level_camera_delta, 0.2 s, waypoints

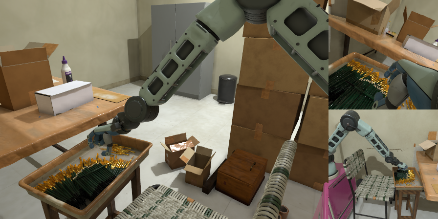R -219 390 586, -31 93 -21, -83 -16 53, 25, tips 13 13 91, 13 66 92, 6 37 62, -8 34 55, -18 33 49. Camera 1069, 0 38 92, 100 0 0

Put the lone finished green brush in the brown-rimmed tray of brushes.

R512465495507505513522t500484512i499522512m500500500r500499501l500500500
